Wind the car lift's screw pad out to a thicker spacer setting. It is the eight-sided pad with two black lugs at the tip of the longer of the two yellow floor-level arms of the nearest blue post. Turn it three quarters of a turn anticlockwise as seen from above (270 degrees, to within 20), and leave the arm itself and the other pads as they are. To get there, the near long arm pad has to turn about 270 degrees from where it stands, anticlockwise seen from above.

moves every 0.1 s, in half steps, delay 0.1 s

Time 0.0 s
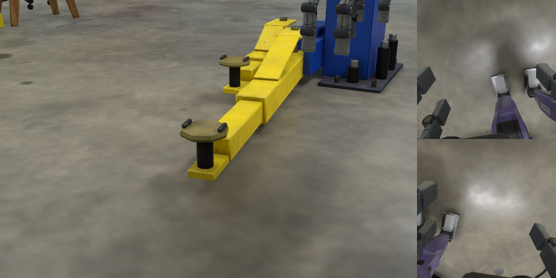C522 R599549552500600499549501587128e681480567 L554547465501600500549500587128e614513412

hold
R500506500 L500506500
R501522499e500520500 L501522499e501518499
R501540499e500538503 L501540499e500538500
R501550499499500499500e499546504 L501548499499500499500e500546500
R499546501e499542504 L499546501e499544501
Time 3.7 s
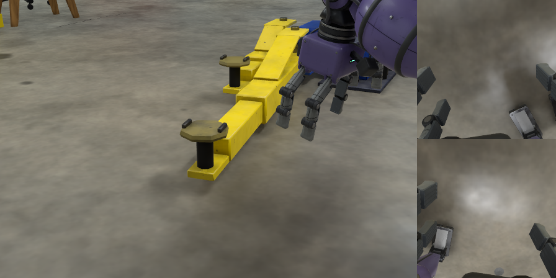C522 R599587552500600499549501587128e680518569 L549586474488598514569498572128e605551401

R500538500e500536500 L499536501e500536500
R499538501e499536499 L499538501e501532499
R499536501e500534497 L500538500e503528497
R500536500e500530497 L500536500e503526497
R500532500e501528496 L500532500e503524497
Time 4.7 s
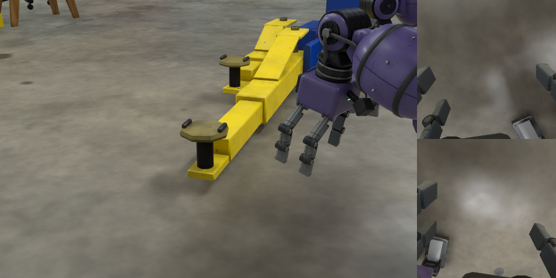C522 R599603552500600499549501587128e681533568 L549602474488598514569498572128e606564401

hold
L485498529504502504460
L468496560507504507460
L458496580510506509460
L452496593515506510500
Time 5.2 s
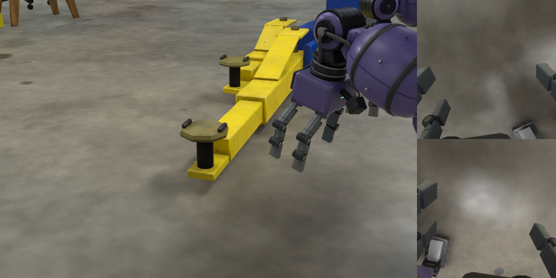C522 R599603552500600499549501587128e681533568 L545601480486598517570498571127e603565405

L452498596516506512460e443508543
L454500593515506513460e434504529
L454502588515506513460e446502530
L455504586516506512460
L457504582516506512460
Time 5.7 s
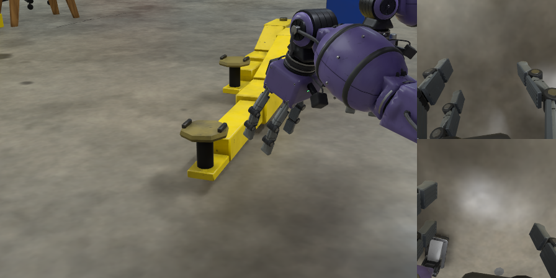C522 R599603552500600499549501587128e681533568 L533601506477593530575497567087e588568417

L459502579515506513460
L461500577515506513460
L460502575516506512460
L460504572516506512460
L460504569515506513464
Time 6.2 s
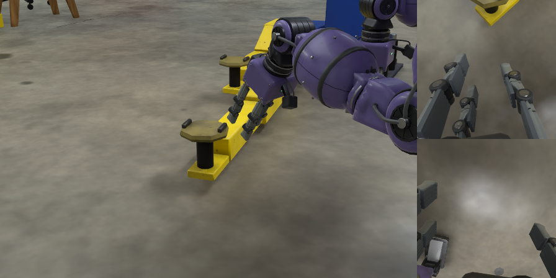C522 R599603552500600499549501587128e681533568 L521602528469584544579497562036e580567428

L464504564515506513500
L467504561516506512500
L469506558516506512500
L472506553513506512500
L477506547513506512500
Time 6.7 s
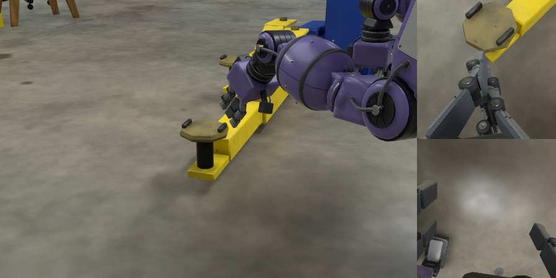C522 R599603552500600499549501587128e681533568 L510603548463572558583498556000e572565438

L480506541512506511500
L485506529509504508500
L488502519507502504500
L495500509
L497500500501500501500
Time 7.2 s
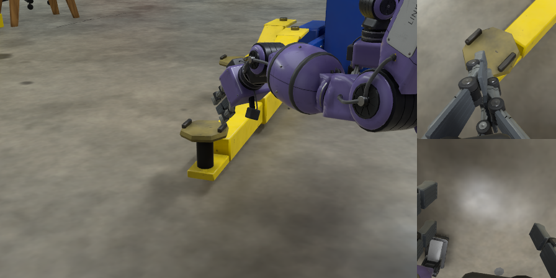C522 R599603552500600499549501587128e681533568 L506604557460565565585499553000e570564441

hold
L501502499
hold
hold
hold
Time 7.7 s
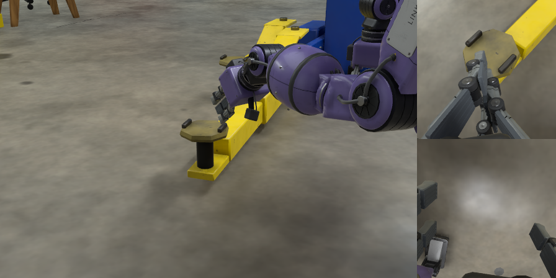C522 R599603552500600499549501587128e681533568 L506605557460564565585499553000e570564441

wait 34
Le490498496
L499500501e467494486
Le448488477
Le439484475
Le438480477
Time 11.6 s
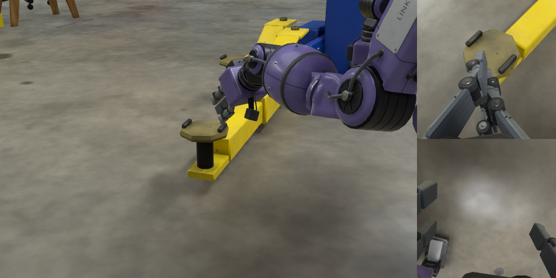C522 R599603552500600499549501587128e681533568 L506605557460564565585499553000e564562439

Le437478481
L491516513e451478504
L479538532e478484539
L480544541
R500500500 L491536535
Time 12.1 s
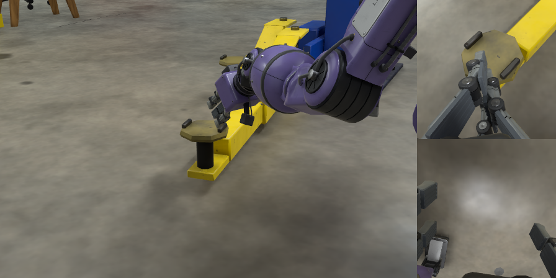C522 R599603552500600499549501587128e681533568 L503610562460564565585499553000e551557439

L503522527
L511510523
L518504522500498500500
L520500520500494500500
L521498524500490500500
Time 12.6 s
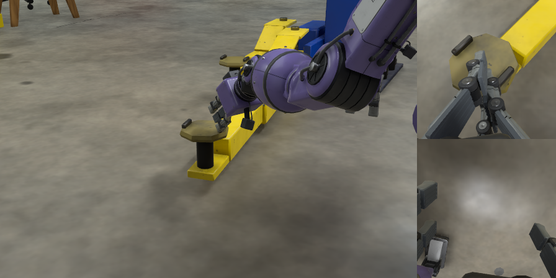C522 R599603552500600499549501587128e681533568 L505614569458564565584499555000e555557450

L522500530500488500500
L519500536500488500500
L512500538500486500500
L506500538500486500500
L501500538500486500500
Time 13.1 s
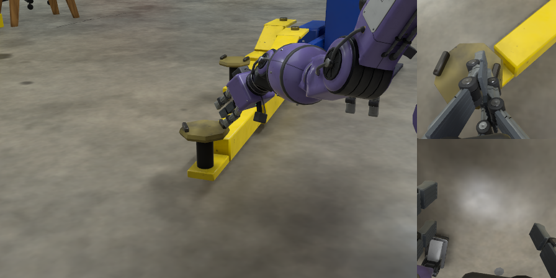C522 R599603552500600499549501587128e681533568 L509614577452564559577500563000e562556460

L496500534500488500500
L493500532501490499500
L491502525501492499500
L491500519501494501500
L499486510500496500500
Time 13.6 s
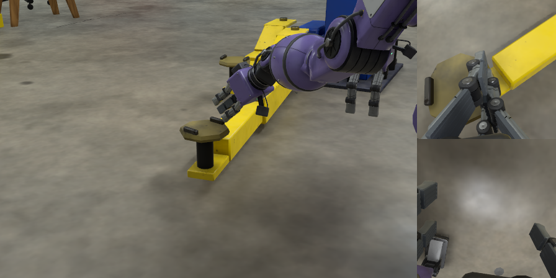C522 R599603552500600499549501587128e681533568 L508614585447565555571499571000e565549474

L506464500500498500500
L487460488500506500500
L451470477500518500500e448510453
L428482476500524500500e422496452
L424490477500526500500
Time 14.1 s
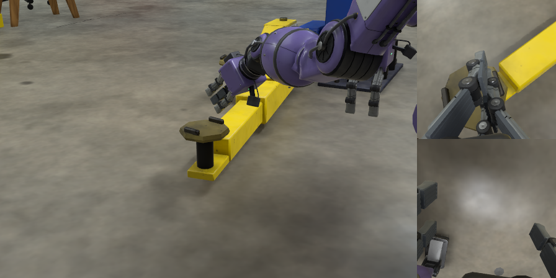C522 R599603552500600499549501587128e681533568 L501606583450565558576499565000e561550470

L425500479500528500500
L426510477500528500500
L435516480501524499500
L447518482501518499500
L468524482500510500500
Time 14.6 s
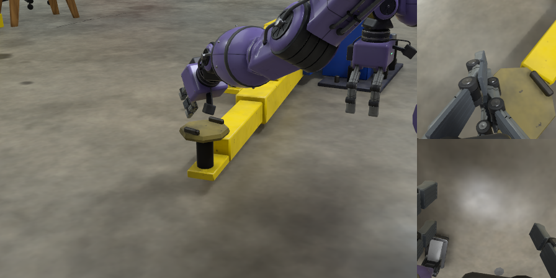C522 R599603552500600499549501587128e681533568 L482609577466564569589499545000e538541463

L492532482500504500500
L510528482
L517514481
L521508479500498500500
L524510479499496499500
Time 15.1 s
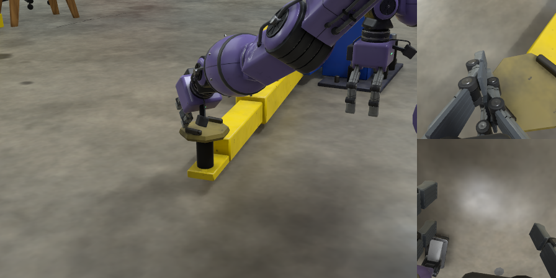C522 R599603552500600499549501587128e681533568 L483613572466563570590500544000e539544458

L526510477499492499500
L530510473499488499500
L534510474499488499500
L536512478499488499500
L536512484499488499500
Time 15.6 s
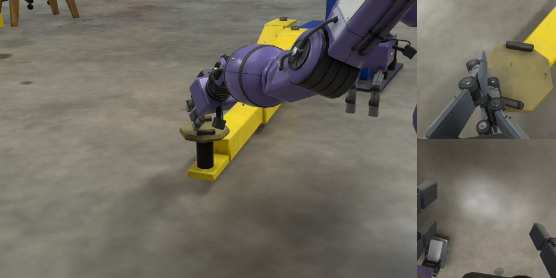C522 R599603552500600499549501587128e681533568 L490613568461563567586500551000e546551452

L538510488499488499500
L539510492497488497500
L541510496497486497500
L540510501496486499500
L541512505494488497500
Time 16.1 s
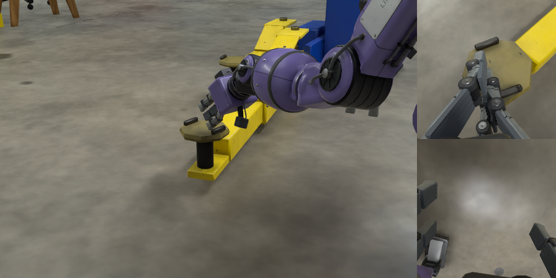C522 R599603552500600499549501587128e681533568 L499612568453562563580499560000e559558452

L540514509496488496500
L538514515496488496500
L530514521497488497500e530494538
L526514528500486497500e524488543
L518512534500486497500
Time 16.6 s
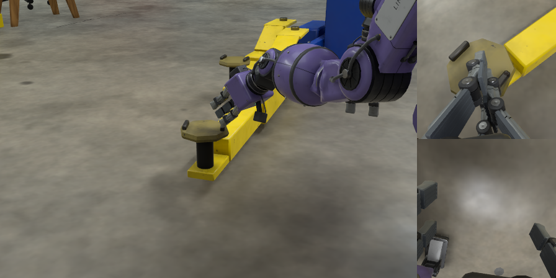C522 R599603552500600499549501587128e681533568 L508613574447564556572499569000e570557462

L509508538499488499500
L502506537500488500500
L495504536500488500500
L491504535500488500500
L488504532500490500500
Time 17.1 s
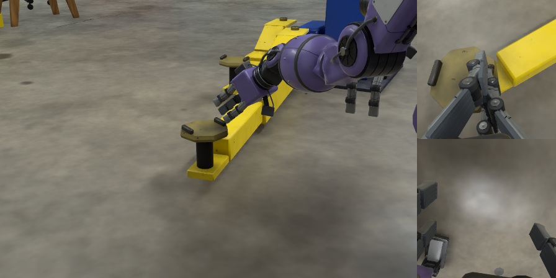C522 R599603552500600499549501587128e681533568 L508614584441565549564499577000e571548477

L487502523500492500500
L487498515
L498494509501498501500
L507488501
L511472497
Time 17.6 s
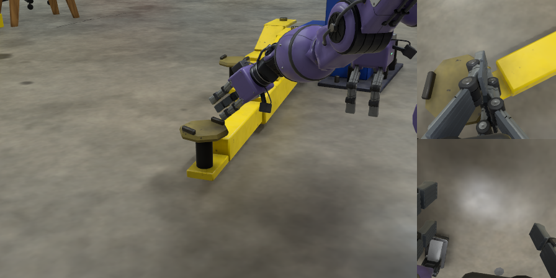C522 R599603552500600499549501587128e681533568 L507613587439564547560499580000e569543484

L510452495500500500540
L510434485500500500540
L515420471500500500540
L522426455500500500540
L524442446499500501540
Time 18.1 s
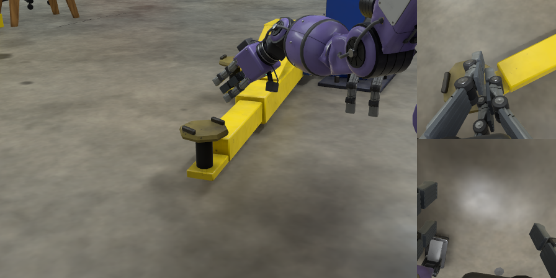C522 R599603552500600499549501587128e681533568 L511597582440564547561498579005e576551475

L516466458499498501540
L506488481500498500540
L500500497500500500540
L499500501500500503540
L500500500499500501540
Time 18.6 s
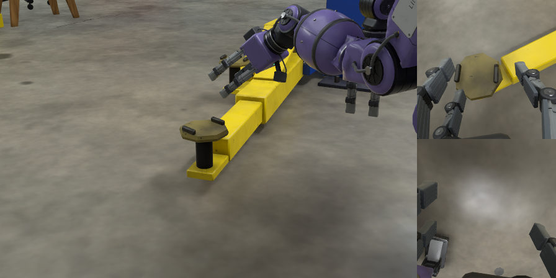C522 R599603552500600499549501587128e681533568 L513591575440564547561499579092e581556467

L500500500500500500526
L500500500
hold
L500500500e484500497
Le468500490
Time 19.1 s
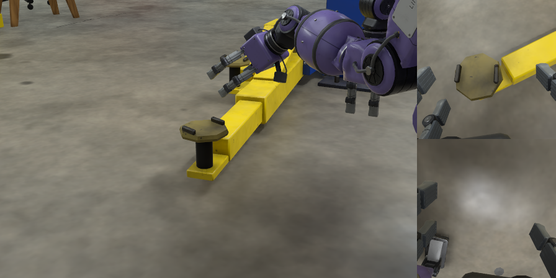C522 R599603552500600499549501587128e681533568 L514590575439564547561499579128e580556467

Le463500491
L500504500500500500460e471500490
L503508497500502500460e487502491
L507512495500504500460
L507518493500506500500
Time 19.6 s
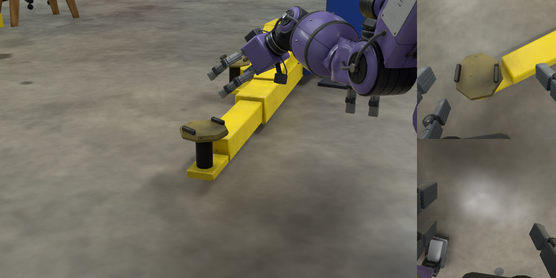C522 R599603552500600499549501587128e681533568 L514592575439564547561499579124e574557465

L505524491501508501460
L506530490501510501460
L508530491501510501460
L509528492501510501460
L509528490501508501460
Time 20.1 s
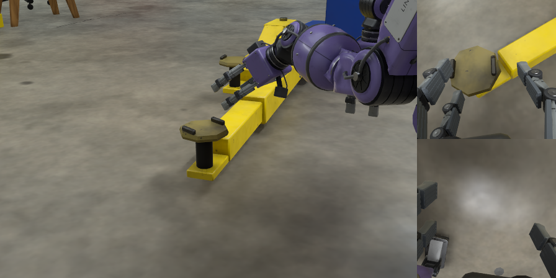C522 R599603552500600499549501587128e681533568 L516599573443563553568499574088e574559459

L508524491501508501500
L507520493500508500500
L504516496
L501510499500502500460
L501504499500502500460
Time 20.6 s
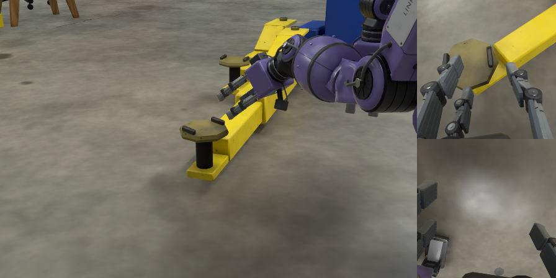C522 R599603552500600499549501587128e681533568 L518604571446562556572500570048e574561455

L500502497500500500462
L500500500
hold
hold
hold
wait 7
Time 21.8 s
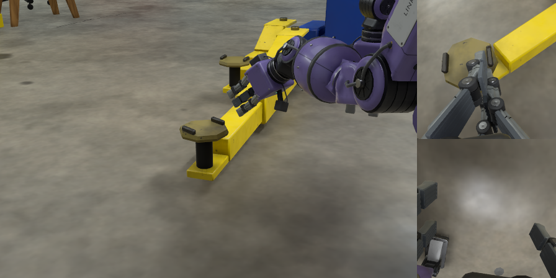C522 R599603552500600499549501587128e681533568 L518605570446562557572500569000e574561454

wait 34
L480522522
L463544542
L470544537
L483534522
L491520519
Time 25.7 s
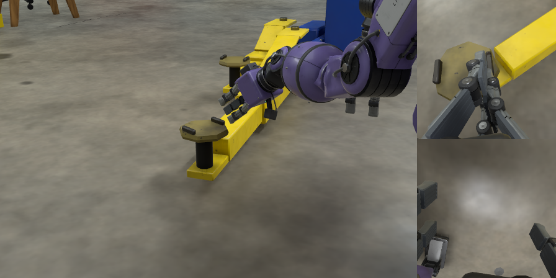C522 R599603552500600499549501587128e681533568 L512613577446562556572500570000e571557463

L491510519
L490502520500496500500
L490500520500490500500
L491500519500486500500
L492500515500482500500
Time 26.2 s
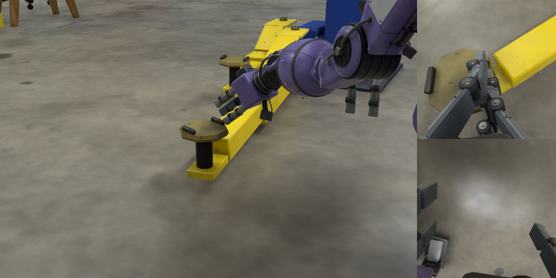C522 R599603552500600499549501587128e681533568 L509615583443562554568500573000e569551472

L492502515500482500500
L491502516500482500500
L492502515499482499500
L492502512499486499500
L495502509500490500500
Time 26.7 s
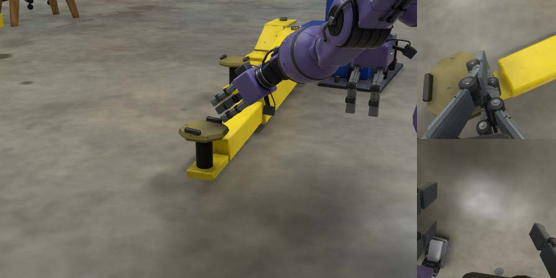C522 R599603552500600499549501587128e681533568 L507615587435562543555500584000e569541486

L493502505500492500500
hold
hold
hold
hold
hold
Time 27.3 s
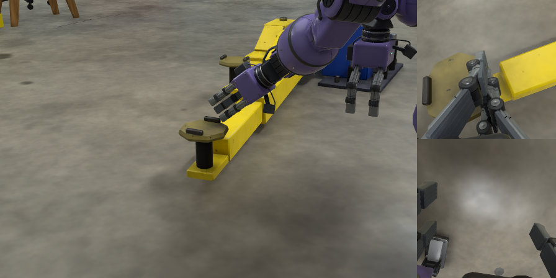C522 R599603552500600499549501587128e681533568 L506615588433562540551500586000e568530496

hold
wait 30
L509494502
L517484505
L520464502501500501500
L517446496501500501540
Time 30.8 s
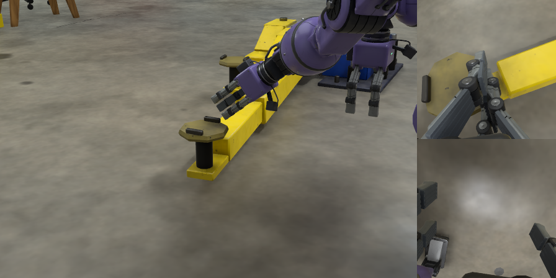C522 R599603552500600499549501587128e681533568 L509611589433562540551500586000e571538489

L516430482500500500540
L517420469500500500540
L522428455500500503540e536552438
L527444446500498503540e535546440
L520468459501498501540
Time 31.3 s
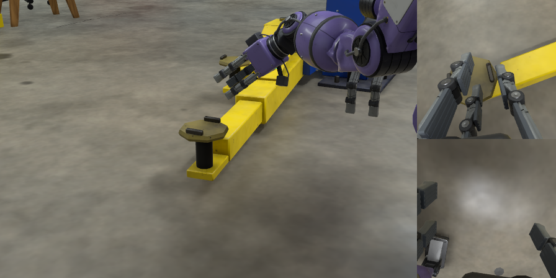C522 R599603552500600499549501587128e681533568 L515592578433563540551499586048e581553473

L508488485501500501540
L500500500499500501540
L500500500499500501540
L500498500500500500530
L500500500
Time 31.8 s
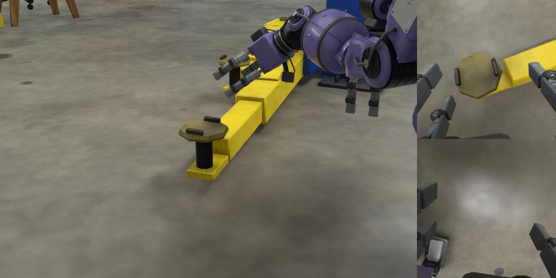C522 R599603552500600499549501587128e681533568 L516591576433562541551500586128e582555471

hold
hold
hold
hold
hold
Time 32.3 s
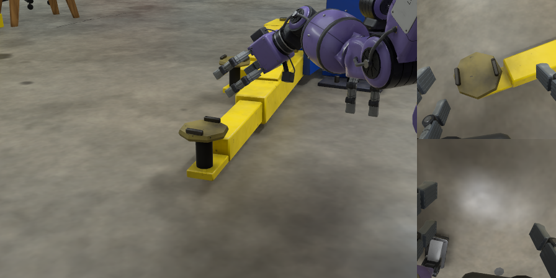C522 R599603552500600499549501587128e681533568 L516591576433562540551500586128e582555471

hold
hold
hold
hold
hold
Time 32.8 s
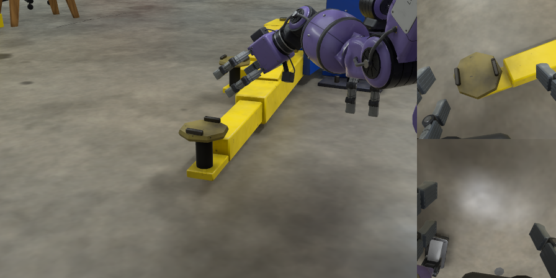C522 R599603552500600499549501587128e681533568 L516591576433562541551500586128e582555471

done
